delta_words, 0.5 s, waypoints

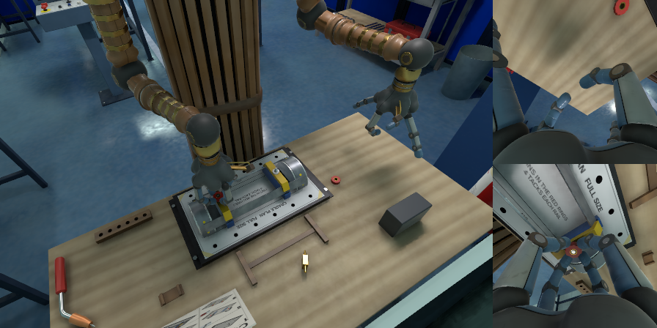R -137 706 490, -2 100 0, -76 -1 -65, 27, tips 0 -25 178, 21 -2 177, 2 22 177, -25 4 178. L 441 660 709, 0 100 0, -90 0 -43, 31, tips 0 26 162, 146 0 157, 0 -25 163, -145 0 158. Base. Camera 813, -5 75 66, 100 6 0

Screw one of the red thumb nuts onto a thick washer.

R left 1 near 1 tipaway 0 close 15t502514492i486507492m489484491r521486488 L left 1 tipaway 0 open 1t500500500i500500500m500500499r500500500 B500500500
